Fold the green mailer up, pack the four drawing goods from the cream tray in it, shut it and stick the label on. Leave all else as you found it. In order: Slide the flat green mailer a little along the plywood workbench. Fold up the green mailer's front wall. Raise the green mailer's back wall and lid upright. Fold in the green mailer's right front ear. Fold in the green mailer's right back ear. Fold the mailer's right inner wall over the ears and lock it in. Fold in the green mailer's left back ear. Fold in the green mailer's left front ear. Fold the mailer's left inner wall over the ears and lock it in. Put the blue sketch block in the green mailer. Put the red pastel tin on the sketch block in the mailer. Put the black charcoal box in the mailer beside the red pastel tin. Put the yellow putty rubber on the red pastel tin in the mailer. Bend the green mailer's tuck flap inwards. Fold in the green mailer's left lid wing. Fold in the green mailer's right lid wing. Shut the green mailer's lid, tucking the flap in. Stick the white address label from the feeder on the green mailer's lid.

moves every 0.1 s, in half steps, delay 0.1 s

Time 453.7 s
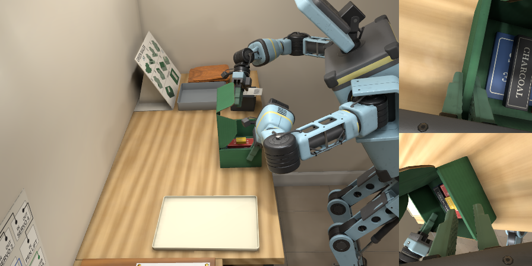C530 R524714676482569430531571563022e601680752 L528734603456590502505500600009e546679525

R459500522448528469500
R456502522448532466500e498538489
R453502522450532467500
R450502517453532470500
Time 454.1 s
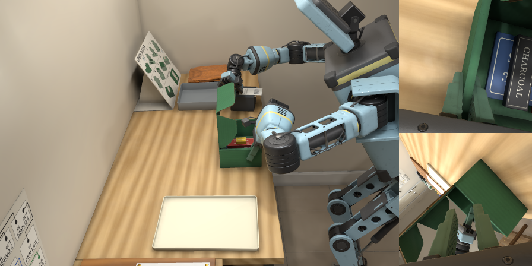C530 R515714681479542412558578523022e601689750 L528734603456590502505500600009e546679525

R435506494463528480500
R426512465477524490500
R450512443490514497500
R486510435497506500500
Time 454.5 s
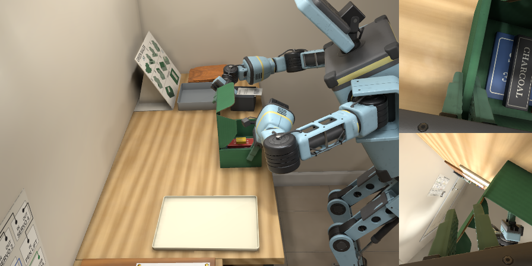C530 R502715680466521409571569489022e596697743 L528734603456590502505500600009e546679525

R518506453500498503500
R539504474500492500500
R557502488500482500500e517496518
R570500487499472502500
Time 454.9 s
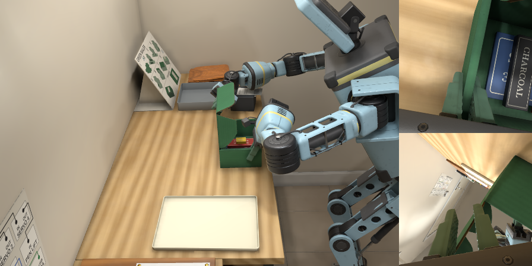C530 R504716670466519408571569488022e597699742 L528734603456590502505500600009e546679525

R566496472496470502500
R555494454494478501500
R532486437492490501500
R509484432489502502500
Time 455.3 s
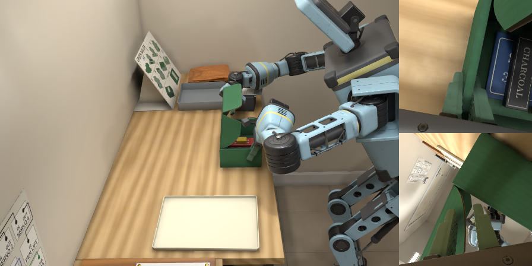C530 R517716665482517403572570499022e599700744 L528734603456590503506500600009e546679524

R482480434489508502500
R462480441492512501500
R453486452496508502500e465500466 L499510502
R456494465498504503500e462496467
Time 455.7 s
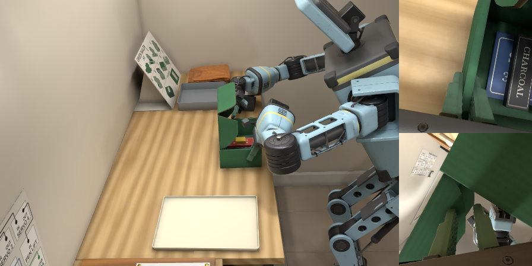C530 R515712652477510403571570491022e597703739 L528734603456590502503499600009e546679524

R471498478e475496476
R487500490e490500490
Re497500498
hold
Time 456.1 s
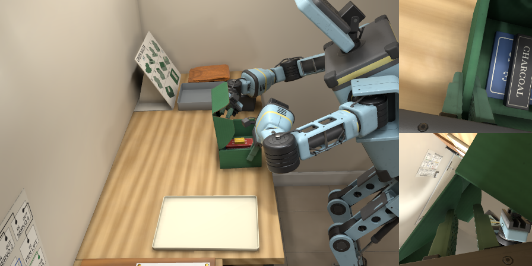C530 R509712647476509403570570489022e592703735 L528734603456590500502501600009e545679525

R505498504
R514500511
R533504530501496498500
R548508546503494500500
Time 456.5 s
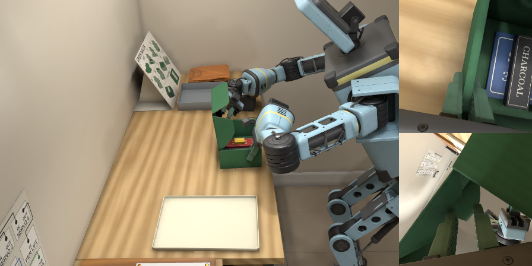C530 R511711648476509403570570489022e593703736 L528734603456590501502501600009e545679525

R547510548504492498500
R534510535504492498500
R517506518
R505504506
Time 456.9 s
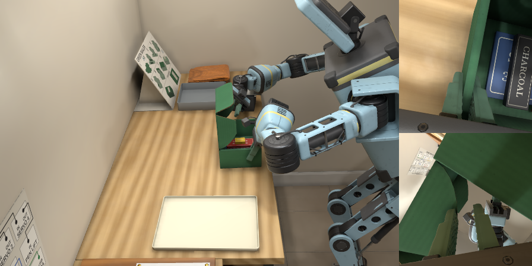C530 R520713657481512403571570494022e601702744 L528734603456590501504501600009e545679525

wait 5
R498502499
hold
R498502499
hold
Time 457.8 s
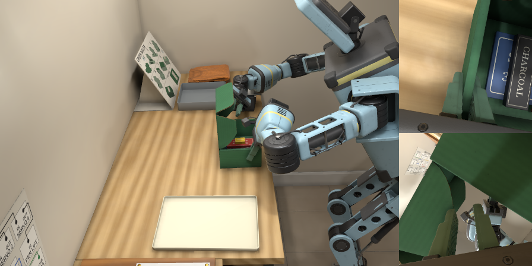C530 R521714658481512402571570495022e601702744 L528734603456590501504500600009e545679525

hold
L500500500500500500500
hold
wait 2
R506490522500500500514 L500500500500500500534
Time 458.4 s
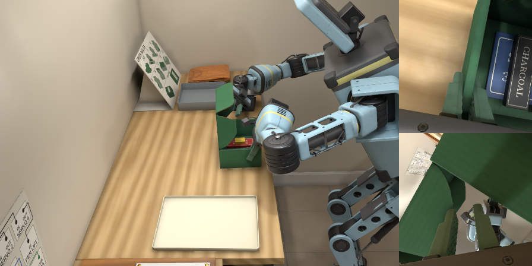C530 R521714658481512402571570495022e601702744 L528734603456590501504500600009e545679525

R515480546
R525472576498504496500 L502494501
R535468594498510489500 L506484499500502497500
R546474602498522473500e589454564 L510452497499502494500
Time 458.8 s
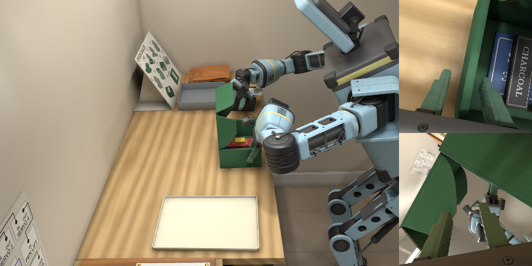C530 R524709670479512403573568493036e606700749 L528733603456590501504500600043e545679525

R553484602498536459500 L510424493499502492500
R558490603497544450500 L508414489494508491500
R559492602496544449500 L504420485490520490500
R559492602496544449500 L490432480486538489500
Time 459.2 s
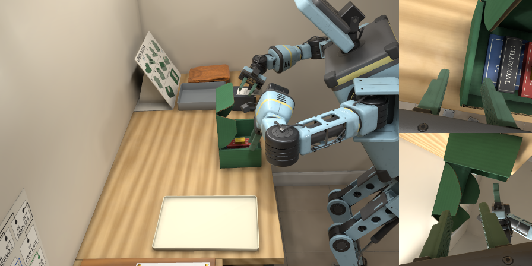C530 R536706692459521411585543470036e629688763 L530717601462592501509502600043e546672523

R559492602497544450500 L480444473481554488500
R559496599497544450500 L477448470480562487500e516466475
R555502596497544450500 L476446472478564489500e513464482
R550514587496544449500 L473442482480566490500
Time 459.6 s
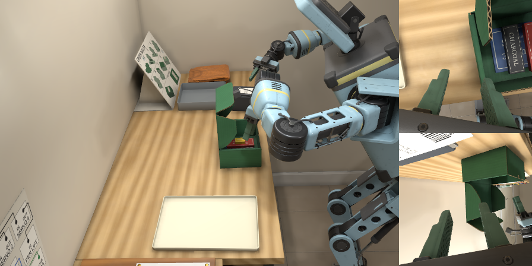C530 R548704714442538428580510441036e653674767 L526704596471596502548512587043e549664518

R546522579497544448500 L472436494481566488500
R545528571497544448500 L467424510484566485500
R541528568497544450500 L462416527486564485500e482456551
R535524556497536460500 L462418537488562486500e484438558
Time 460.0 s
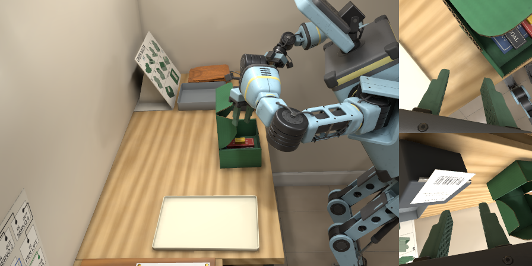C530 R558709731440560447555482418036e666666766 L520689596482598502584514552043e548657520

R526518542498528469500 L462428541490560487500e490428563
R513510522499516482500 L460452557493548490500e487446575
R505504506 L457482575496536489500e484462588
L455496586497528490500e484474598
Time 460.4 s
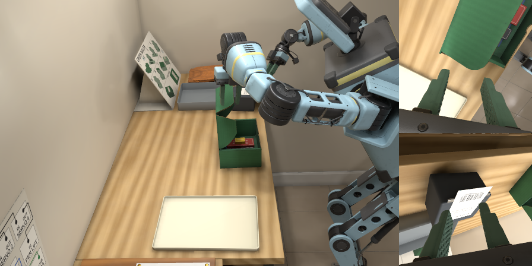C530 R563712739445571456536473411036e670664765 L511676607492600501599507514043e545644535

L457500585499524492500e484488605
L466504569498520493500
L474504548499514494500
L485504526
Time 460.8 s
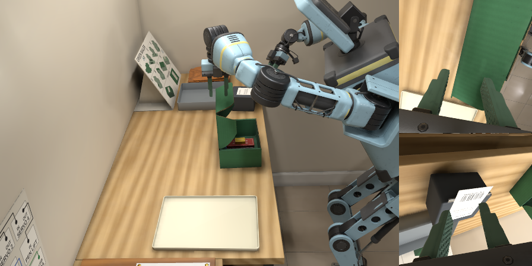C530 R563712739445571456536473411036e670664765 L503676623499600499600500497043e541640556

L494502508502502501500
hold
L501500498
hold
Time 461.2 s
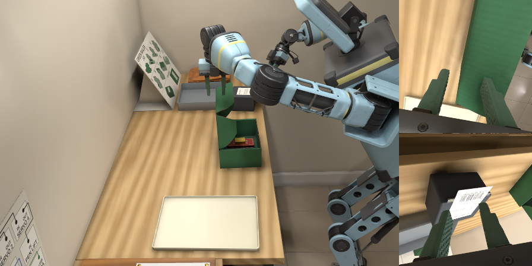C530 R563712739445571456536473411036e670664765 L502676625500600500600500495043e541641560

hold
hold
R502500501
hold
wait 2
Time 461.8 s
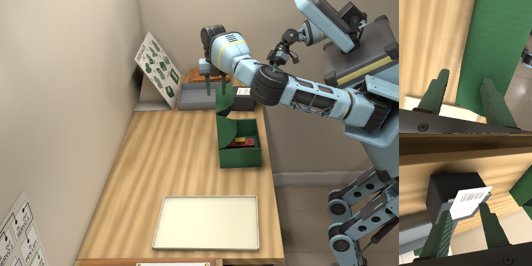C530 R563712739445571456536473411036e670663765 L502676625500600500600500495043e541641560

R500504500488506496500 L500512500
R501508498476512492500 L503528500498498499500
R503514500462520487500 L506548499
R504516498450526483500 L508560499498498499500
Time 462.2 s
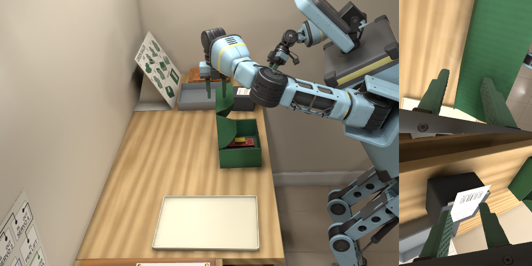C530 R563713739445567451529461413036e670664765 L502680625500600500600500496043e541642559

R503518500444528481500 L510562497500498500500
R503518500443530480500 L511560498500498500500
R503518500444530481500 L520552497
R502518501444528481500 L530544497
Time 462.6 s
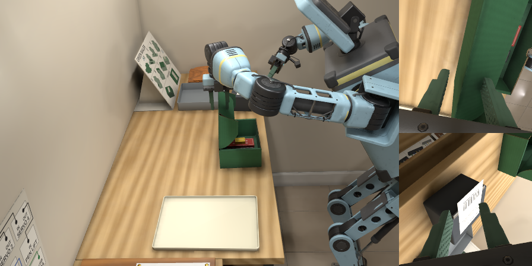C530 R564717739442553438503426433036e669665765 L505692624500600500600500498043e539648556

R500516503444528481500 L542530497
R502516501444530481500 L552520497
R502518501444530481500 L560520497
R500516503446528482500 L558526496499500502500
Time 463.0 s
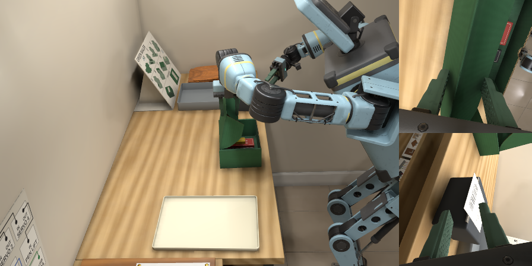C530 R564721739434535433479407471036e669666765 L514698624500600500600500498044e539651551

R493516500454524485500 L551536498500500507500e503502480
R484512491466518489500 L544542498500500513500
R471508478480510493500 L534540498500500520500
R462504471 L524538498501500526500
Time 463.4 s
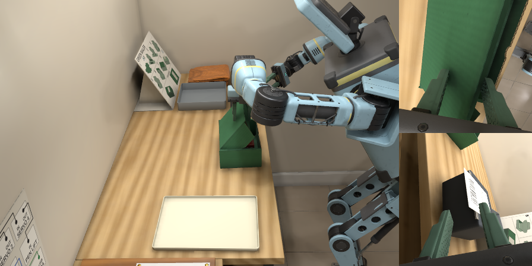C530 R562724738427522436467406505036e667669766 L525705624491600500600509498044e539652547

R465500474 L517534498501500528500
R473496480 L514534498500500527500
R482494487 L514536498499500524500
R490496493 L516538499501500518500
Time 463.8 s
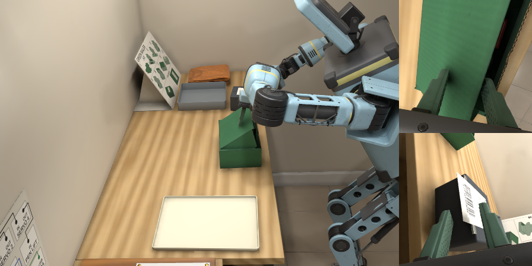C530 R555724733427522436466406506036e663672766 L529712624470595500595530497044e540652546

L514536498501500506500
R498500499 L510528497499500494500
L504518498
hold
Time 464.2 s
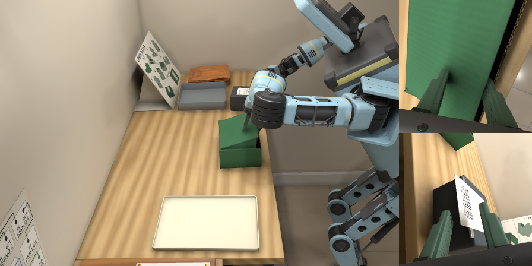C530 R555723732427522436466406506036e662672766 L532718624466594501594534497044e539655547

hold
L498502499500500497500
hold
R500500500500500500464 L498504499500500497536
L501506498499500492500
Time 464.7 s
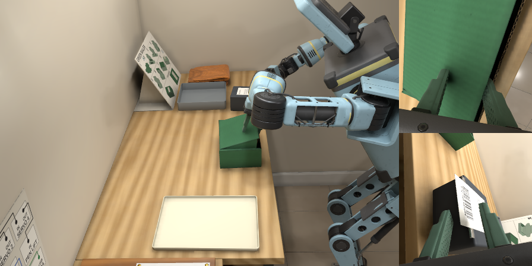C530 R555723732427522436466406506036e662672766 L532718624467594501594533497044e539655547

L506510499498500486500
L507512500499500482500
L512514501500500477500
L512514501499500474500
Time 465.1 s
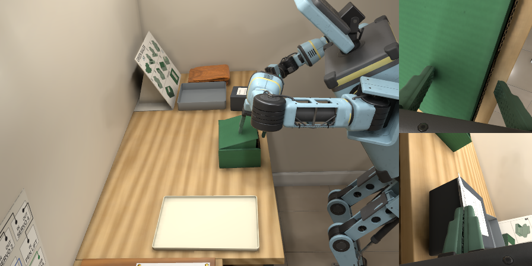C530 R554722732426521436468406507000e662672766 L533720623475597500597525497080e539657546

L510512500498500476500
L507510500498500479500
L507512500500500480500
L504512501499500484500
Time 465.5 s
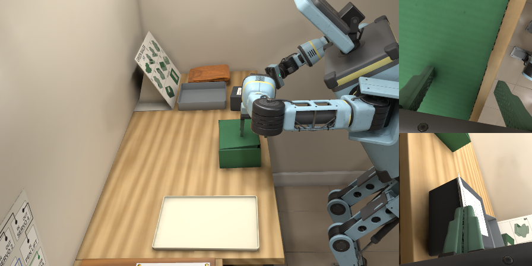C530 R554722732426520436469405507000e662672766 L535722623492600500600508497080e538660546

L502512501499500492500e499504504
L500510500e500500500
L500506500500500497500
L500498500
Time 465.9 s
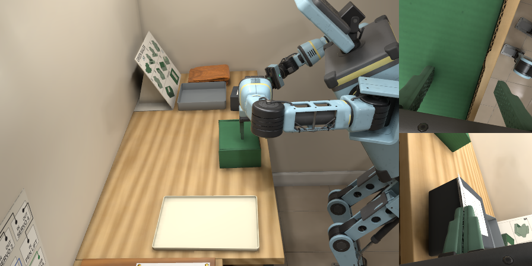C530 R554722732426520436469405507000e662672766 L536724623499600500600501497080e538661546

L500486500
L499478502
L499476502
L499484502
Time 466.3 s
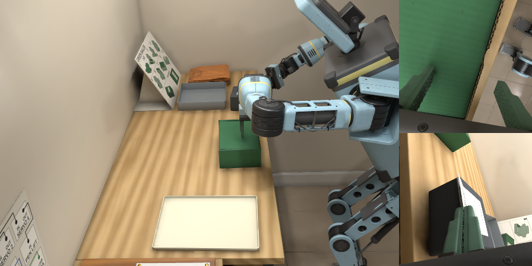C530 R554722732426520436469405507000e662672766 L536721623500600499600500497080e538660546

hold
hold
hold
R503498500501500496500 L497496498500500500460
R506482499 L495490496500500500460
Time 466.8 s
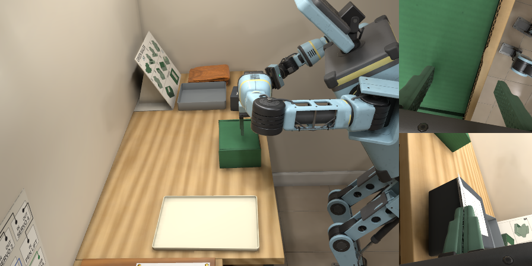C530 R554722732426520436469405507000e662672766 L536719623500600499600500497080e538659546

R508456499501500498500 L492482494500500500460
R510438497 L490476490500500500460
R502438484499498502500 L486478492502500501460
R494448465 L482482494503500500466
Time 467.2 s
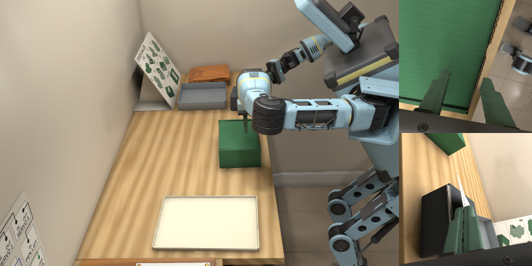C530 R556714732426521436468406507000e666668766 L534716622500600499600500497034e539658544

R479468434500496503500 L476488495503500500500
R469484404501496506500 L474492495503500500500
R464492388501494506500 L472494497504500501500
R462492387501494506500 L471496498506500499500
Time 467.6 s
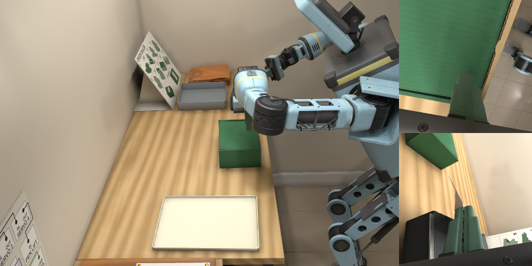C530 R552706718427519434470405506000e664669766 L530713621500600502600500497000e539657542

R462494387501494506500e430534507 L470496500506500499500
R462494387 L468496499506500499500
R463494382502494504500 L470496497506500502500
R466500382502494504500 L471498498506500502500e502494494
